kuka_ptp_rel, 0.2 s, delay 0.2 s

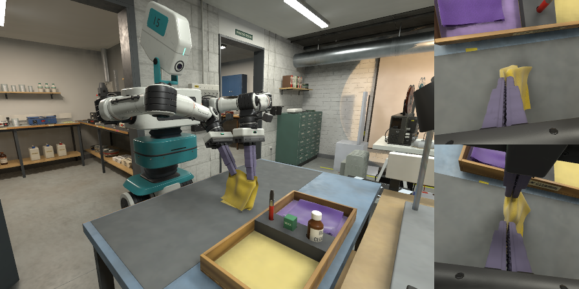R joints 97 -3 -100 112 -120 100 112, 418 46 105, 62 -10 -78, 0 -99 12, 3. L joints 95 25 -92 97 87 -80 -107, 497 44 107, 17 -12 -98, 0 -99 12, 2. Torso joints 370. Base. Camera 892 -532 364, -68 70 -20, 72 70 -1

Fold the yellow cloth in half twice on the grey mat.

R: PTP_REL {A1 -0.28, A2 -1.70, A3 -0.29, A4 -2.06, A5 0.25, A6 0.12, A7 -0.63}
R: GRIP(4.1)
L: PTP_REL {A1 -1.72, A2 3.59, A3 1.06, A4 2.00, A5 -0.09, A6 3.00, A7 -1.19}
L: GRIP(3.4)
